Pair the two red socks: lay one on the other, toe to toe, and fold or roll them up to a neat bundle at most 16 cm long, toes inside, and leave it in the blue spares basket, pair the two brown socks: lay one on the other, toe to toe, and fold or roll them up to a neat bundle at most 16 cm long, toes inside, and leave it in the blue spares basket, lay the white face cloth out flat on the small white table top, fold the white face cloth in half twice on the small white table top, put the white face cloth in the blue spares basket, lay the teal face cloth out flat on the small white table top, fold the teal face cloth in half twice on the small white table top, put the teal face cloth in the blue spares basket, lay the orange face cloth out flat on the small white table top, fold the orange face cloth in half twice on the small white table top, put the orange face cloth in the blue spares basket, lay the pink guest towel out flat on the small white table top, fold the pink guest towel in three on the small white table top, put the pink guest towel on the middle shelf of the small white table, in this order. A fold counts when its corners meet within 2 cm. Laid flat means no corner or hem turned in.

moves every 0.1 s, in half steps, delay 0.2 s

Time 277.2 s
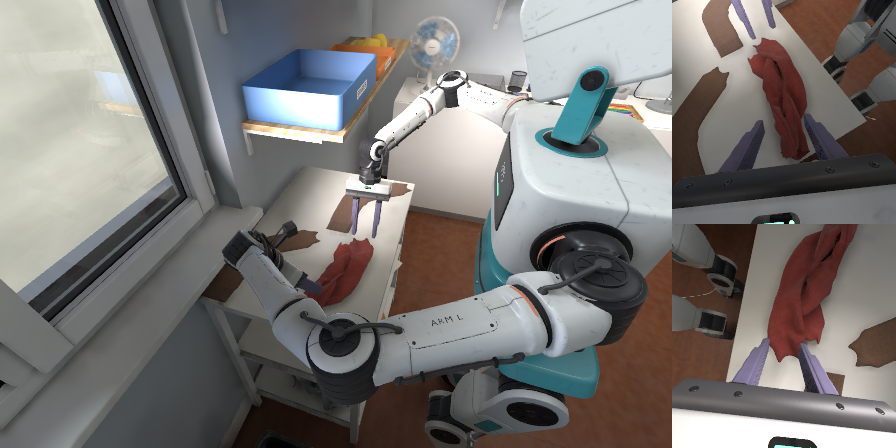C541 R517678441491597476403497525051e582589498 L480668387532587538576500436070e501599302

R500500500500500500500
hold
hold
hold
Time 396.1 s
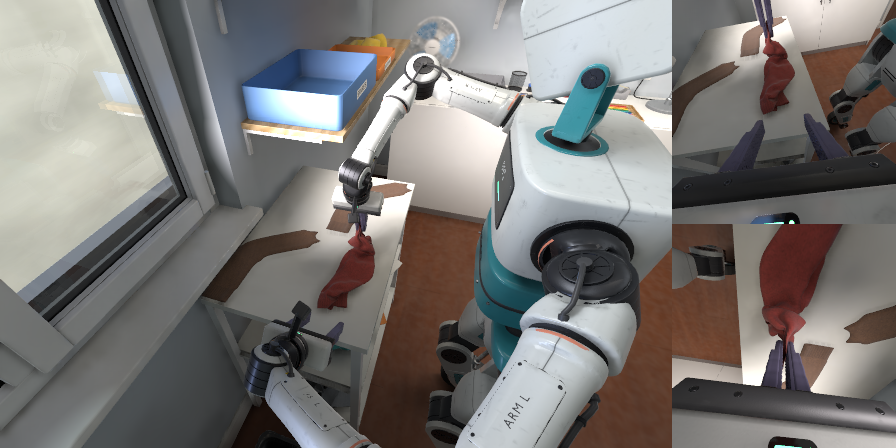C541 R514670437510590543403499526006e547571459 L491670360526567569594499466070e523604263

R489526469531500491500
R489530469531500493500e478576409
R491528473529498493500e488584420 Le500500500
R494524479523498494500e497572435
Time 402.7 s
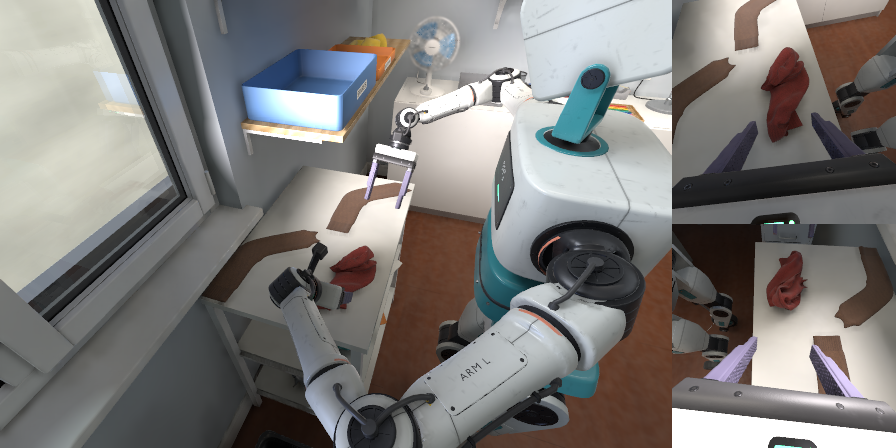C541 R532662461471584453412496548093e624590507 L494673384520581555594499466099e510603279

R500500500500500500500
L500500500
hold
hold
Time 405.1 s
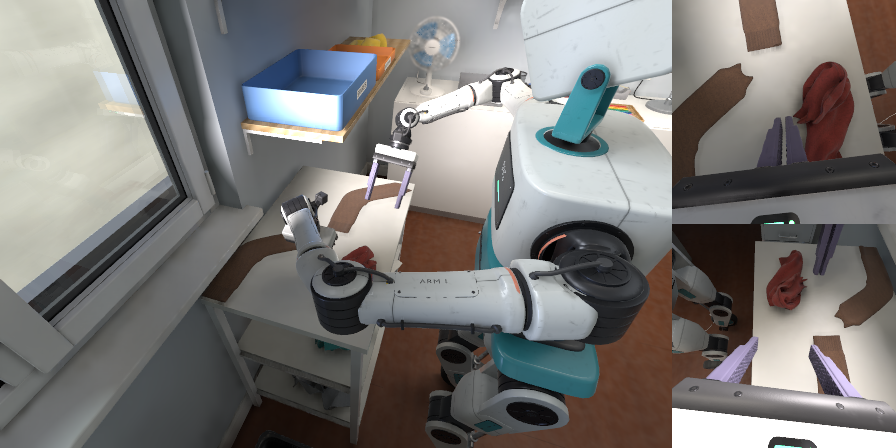C541 R532662461471584454412496548090e624590507 L487681418511595529594499466007e501600328

L512532499496498504503
L527518495498498502503
L535506492500500500503
L537500488500500500497
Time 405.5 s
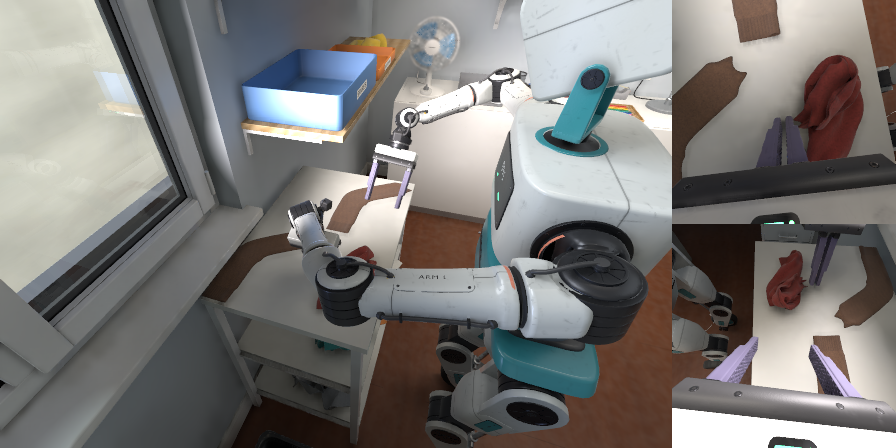C541 R532662461471584454412496548090e624590507 L489688419509596526594500466010e502603330

L542494486
L541490488
L535490492
L523492494e497484494
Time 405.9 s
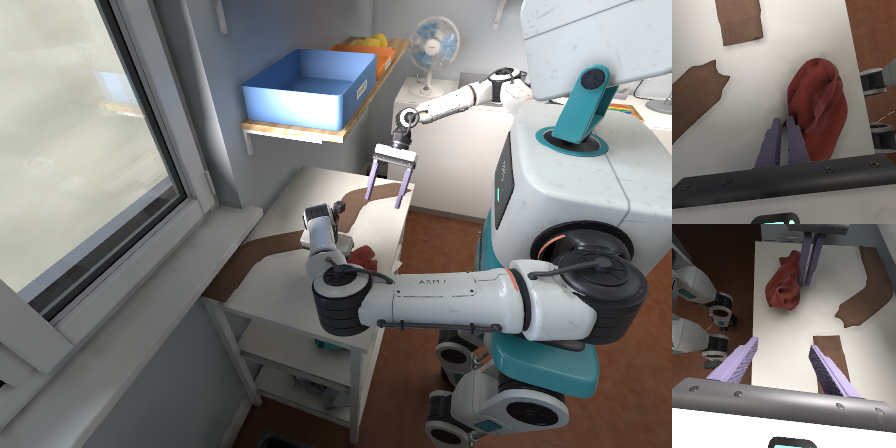C541 R532662461471584454412496548090e624590507 L498687416509596526594501467010e501601326

L512496497e498490500
hold
hold
hold
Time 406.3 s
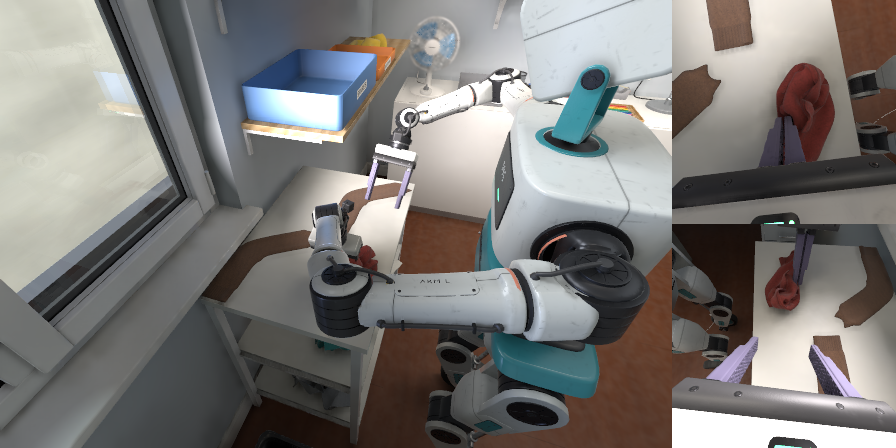C541 R532662461471584454412496548090e624590507 L502686415509596526594500467004e501599324

hold
L496486500502500498500
L490470499506500499500
L483460490510500497500
L484456480513500495516
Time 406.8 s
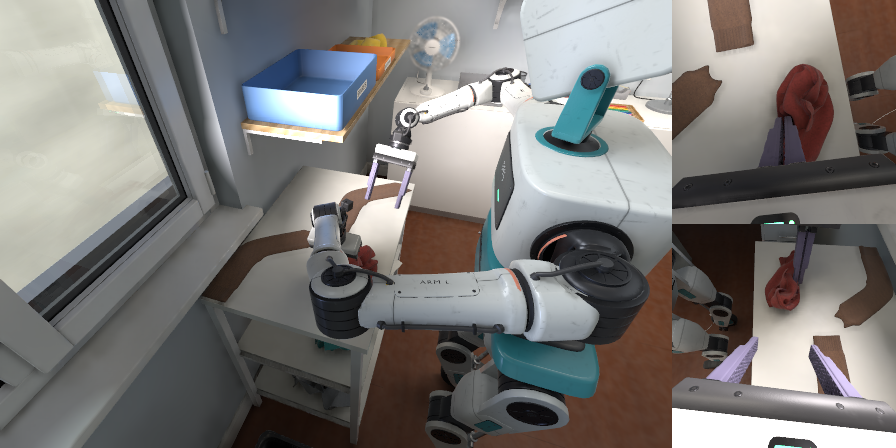C541 R532662461471584454412496548090e624590507 L501684415510596527594500467004e500599323

L487456470513502495500
L492460463515502494540
L493466455515500494500
L493474451515500494540
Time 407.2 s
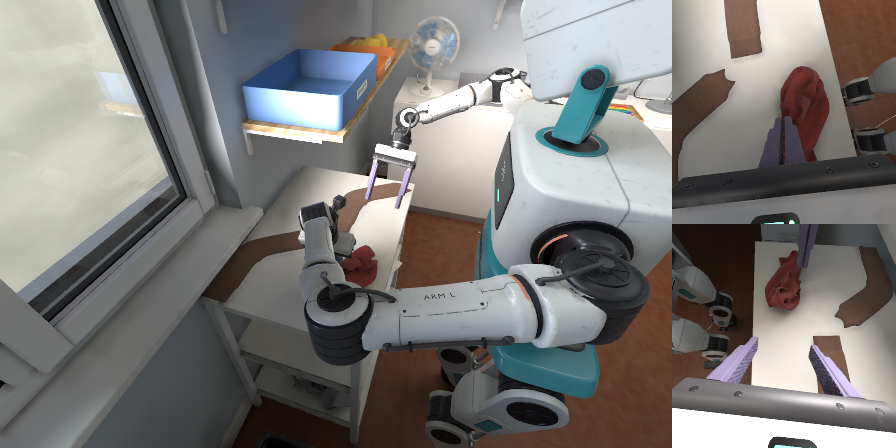C541 R532662461471584454412496548090e624590507 L498674410513592536594500466005e500596313

L493484449515500494532
L494494447515500494533
L493504449515500494500
L495516451515500494509
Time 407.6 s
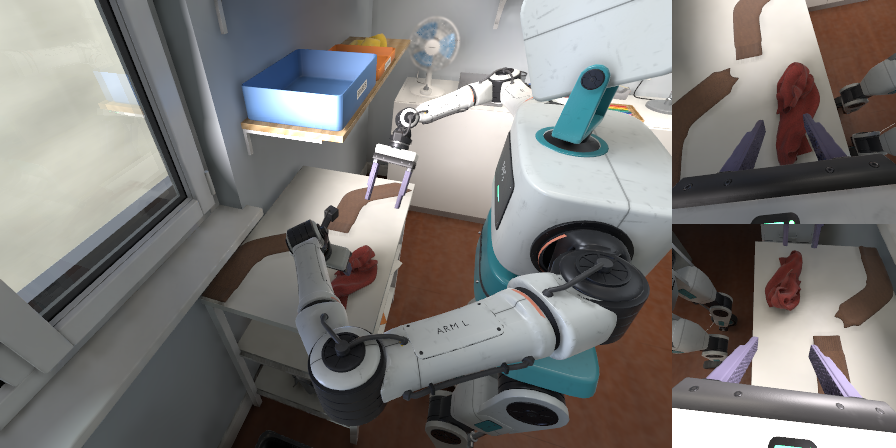C541 R532662461471584454412496548090e624590507 L497669399517587547594500466078e502597297

L498520462511500495500
L501516476506500497500
L501508488
hold
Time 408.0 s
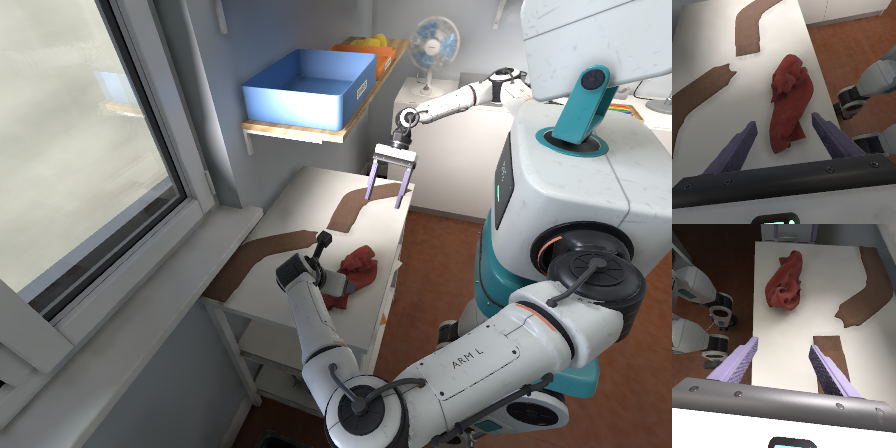C541 R532662461471584454412496548090e624590507 L496672389520581554594500466096e507602284

hold
hold
L500512500506500499500
L498526500511500495500
L498536500515500496500
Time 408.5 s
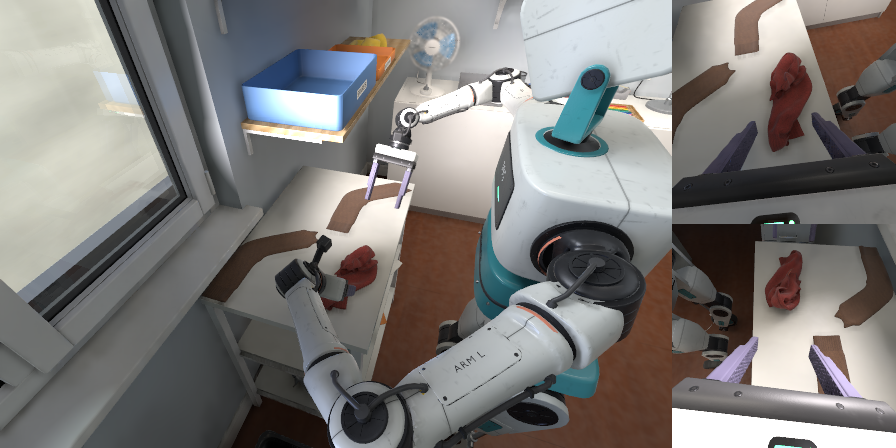C541 R532662461471584454412496548090e624590507 L496672389520581555594499466096e508602282

L500540504517500496500
L498544502515500496500
L498544500511500495500
L498536500506500497500
